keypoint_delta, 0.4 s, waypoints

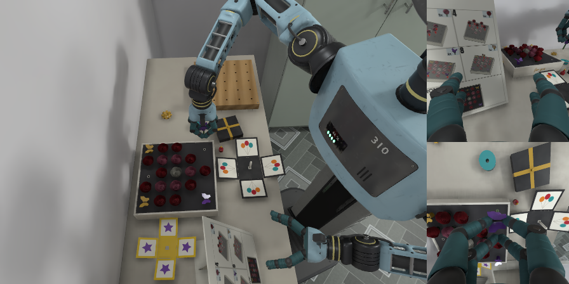R -36 730 498, 0 100 -7, 100 0 4, 9, tips 18 -13 130, 19 12 131, -19 6 130, -19 -5 130. L 162 757 153, -95 26 19, 20 0 98, 112, tips 19 66 131, 19 -66 131, -19 -66 131, -19 66 131. Base. Camera 1642, 0 85 53, 100 1 0

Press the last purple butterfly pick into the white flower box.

R502535467508499500490499499t500510496i500484493m500486493r500514493 L500500500500500500499500500t500500500i500500500m500500500 B500500500
